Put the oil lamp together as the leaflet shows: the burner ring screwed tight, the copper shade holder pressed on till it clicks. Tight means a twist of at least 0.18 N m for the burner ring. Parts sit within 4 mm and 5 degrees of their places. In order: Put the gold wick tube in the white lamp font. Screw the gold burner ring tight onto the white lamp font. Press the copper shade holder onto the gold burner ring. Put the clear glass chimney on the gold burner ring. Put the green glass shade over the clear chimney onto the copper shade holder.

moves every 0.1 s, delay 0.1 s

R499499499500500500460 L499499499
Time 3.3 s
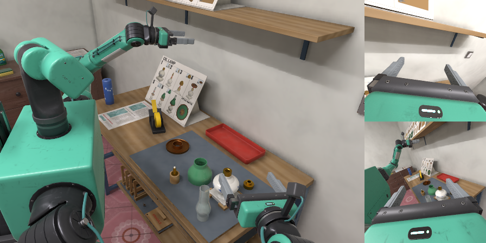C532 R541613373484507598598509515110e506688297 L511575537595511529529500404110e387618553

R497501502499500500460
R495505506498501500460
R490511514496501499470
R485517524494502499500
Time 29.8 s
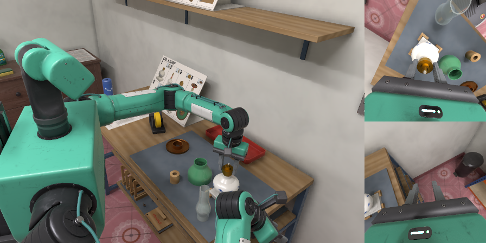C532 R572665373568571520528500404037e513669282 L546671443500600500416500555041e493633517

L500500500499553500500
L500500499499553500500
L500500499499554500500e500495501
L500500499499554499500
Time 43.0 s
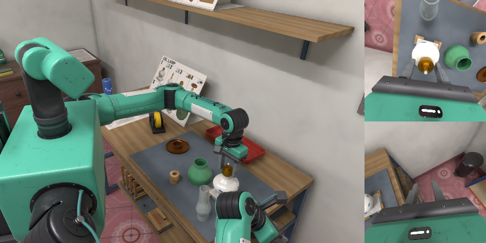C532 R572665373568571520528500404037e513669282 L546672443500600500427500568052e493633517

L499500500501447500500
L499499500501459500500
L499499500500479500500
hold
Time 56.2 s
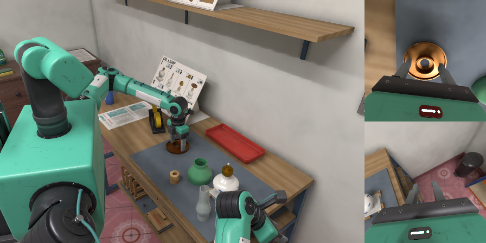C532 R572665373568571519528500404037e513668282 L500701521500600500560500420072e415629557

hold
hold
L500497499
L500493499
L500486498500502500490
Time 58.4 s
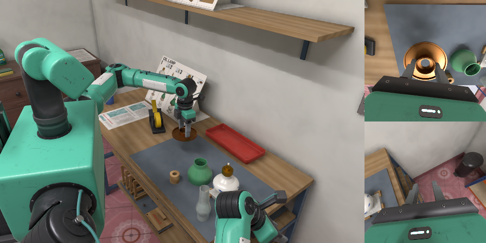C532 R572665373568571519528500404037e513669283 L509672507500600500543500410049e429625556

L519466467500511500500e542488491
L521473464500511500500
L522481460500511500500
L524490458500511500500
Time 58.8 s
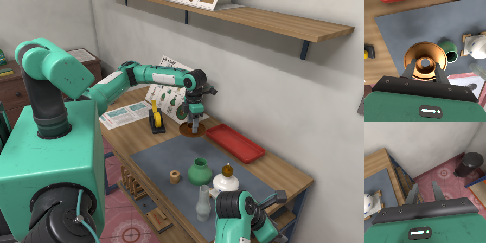C532 R572665373568571519528500404037e513669283 L517658493500600500528500404049e447621551

L526495455500511499500
L527499454500510499500
L527500454500510499500e546498472
L527500454500511500500e545498469
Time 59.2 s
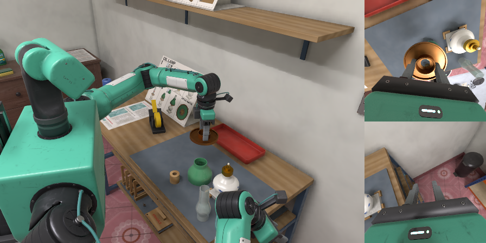C532 R572665373568571519528500404037e513669283 L528655474500600500512500401049e467620542

L526500455500511499500e541497468
L525502457500510499500
L524502460500508499500
L519503468499506500500
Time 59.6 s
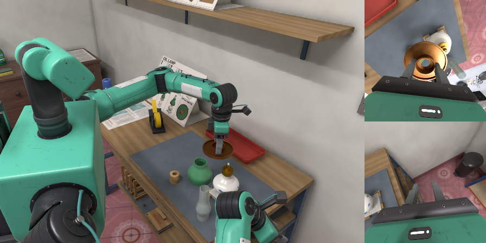C532 R572665373568571519528500404037e513669282 L539656455500600500496500400049e484619528

L514502475499504500500
L508501484500502499500
L504501491
L501500497
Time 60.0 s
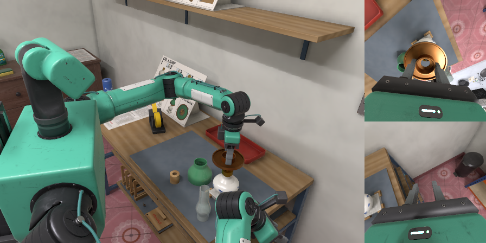C532 R572665373568571520528500404037e513669282 L546657443500600500490500401049e493620518

hold
hold
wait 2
L498499501
L498499502
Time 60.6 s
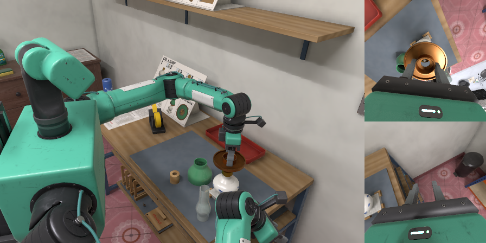C532 R572665373568571520528500404037e513669282 L546657442500600500490500401049e493620518

hold
hold
hold
L499501501
L499503501
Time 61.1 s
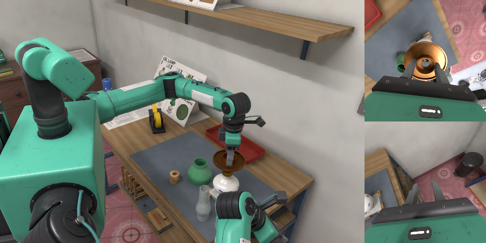C532 R572665373568571520528500404037e513669282 L546658443500600500490500401049e493620518

L499506501
L499509501
L499511501
L498512501
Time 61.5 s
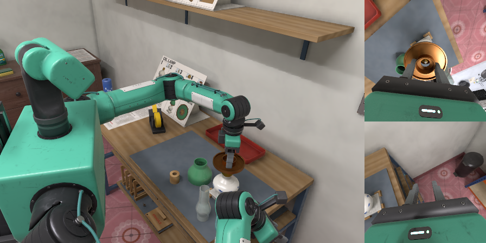C532 R572665373568571520528500404037e513669282 L546661443500600500490500401049e493621518

L498511500
L499510500
L499507500
L499505500
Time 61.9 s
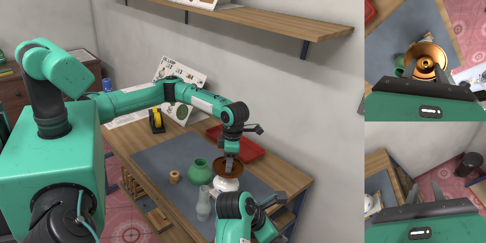C532 R572665373568571520528500404037e513669282 L546666443500600500490500401049e492624519

L499504500
L499505501e500500500
L499505501
L499506501
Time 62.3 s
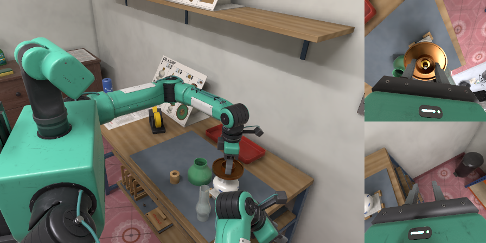C532 R572665372568571520528500404037e513669282 L546667443500600500490500401049e492625519

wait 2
L499504501
L499501501
L499499501
L499498501
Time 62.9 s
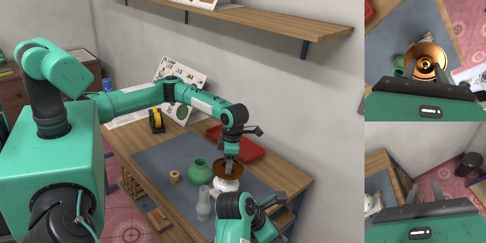C532 R572665372568571520528500404037e513669282 L546667443500600500490500400049e492624519

L498497501
hold
hold
L499497501500500500522
hold
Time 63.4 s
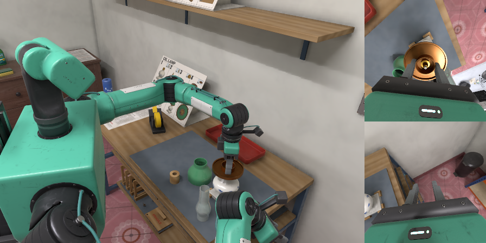C532 R572665373568571520528500404037e513669282 L546667443500600500490500400049e492624519

hold
hold
hold
L499497500
L498492500
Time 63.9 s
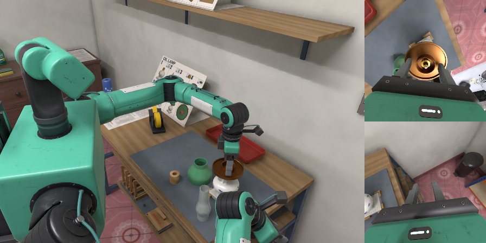C532 R572665373568571520528500404037e513669282 L546667443500600500490500400071e492624519

L497487499500500499500
L495483497500499497500
L491483493500498494500
L487486488501497491500
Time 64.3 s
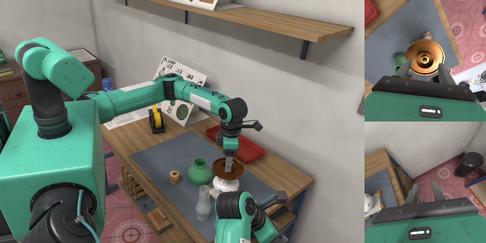C532 R572665373568571520528500404037e513669282 L545661442503600500491500400071e492622519

L483491484501495488500
L480496480501494485500
L478500479501494484500
L478501479501495484500
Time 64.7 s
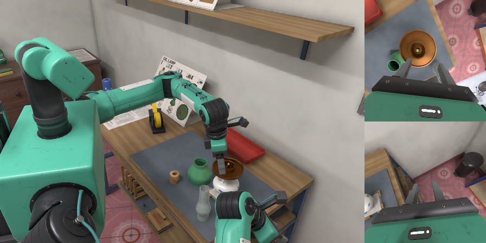C532 R572665373568571520528500404037e513669282 L538658435522597502499502400071e492620520

L478500480501495484500
L477500479501494484500
L477499479501494485500
L478499479501494484500e515489480
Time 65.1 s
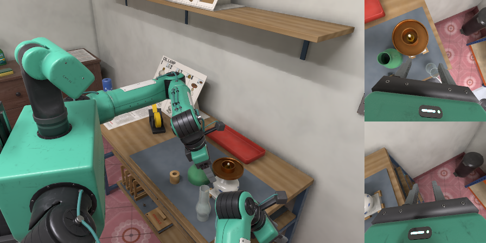C532 R572665373568571520528500404037e513669282 L528659426544589506508503400071e494619516

L480500481501495485500e515480475
L483502483501495486500e515476474
L489505487500496489500e512481477
L495508492500497493500e508488483
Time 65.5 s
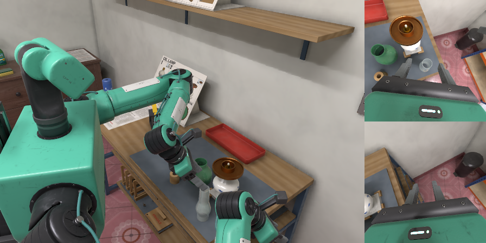C532 R572665372568571520528500404037e513669282 L520659419562578510516501401071e501612506

L500509497500498496500e504495491
L502508500
L502505502
hold
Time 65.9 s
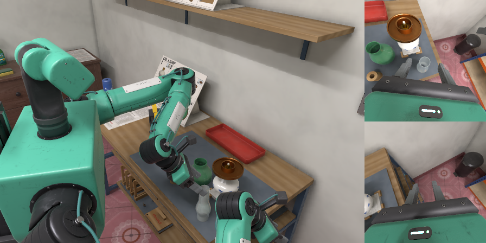C532 R572665372568571520528500404037e513669282 L521663417566574512518500402071e503609500

hold
hold
L500503500
L502508501
L504514502
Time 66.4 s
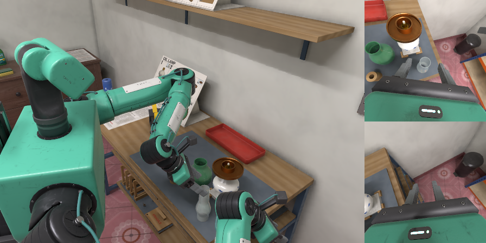C532 R572665372568571520528500404037e513669282 L521664417566575512518500402071e503610501

L506519502
L506522502
L506521502
L506517502
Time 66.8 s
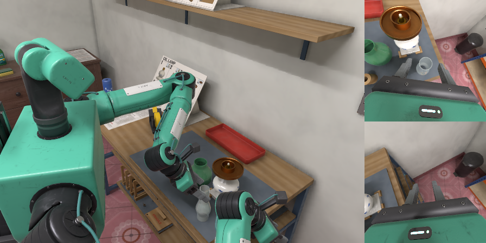C532 R572665372568571520528500404037e513669282 L524672418566575512518500402071e503614501

L505514501
L503509501
L501505501
L499502501
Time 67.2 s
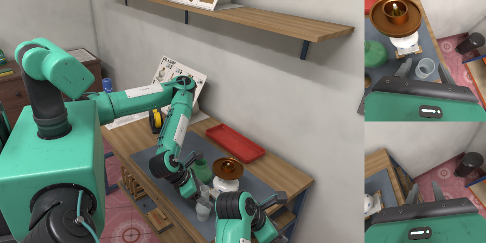C532 R572665372568571520528500404037e513669282 L527678418566574512518500402071e503618501

hold
hold
hold
L499499501500500500460
L499499501500500500460
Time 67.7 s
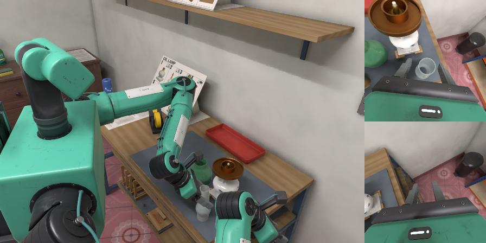C532 R572665372568571520528500404037e513669282 L527679418566574512518500402071e503618502

L499499500500500500460
hold
hold
hold
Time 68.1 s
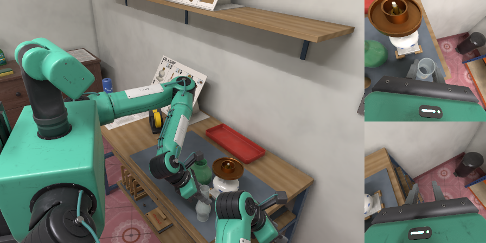C532 R572665372568571520528500404037e513669282 L527679418566575512518500402035e503618501

L499497501500500500495
L499493501500501500500
L499486501
L500478501500502500500
L501468502500503499500
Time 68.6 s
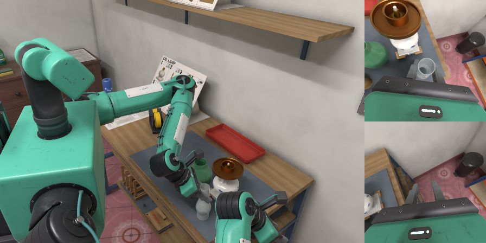C532 R572665372568571520528500404037e513669282 L527676418565575511517500401034e503617502

L503461504500504500500
L504458506500504500500
L505457507500504500500
L505463506500504499500
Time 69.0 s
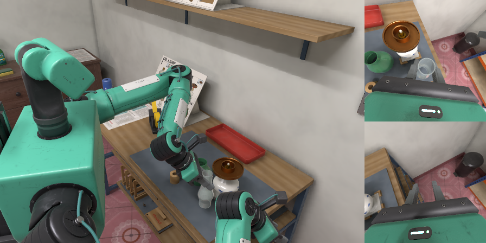C532 R572665372568571520528500404037e513669282 L528661420566575508512500401034e499607507

L503474504500503500500
L501484503
hold
hold
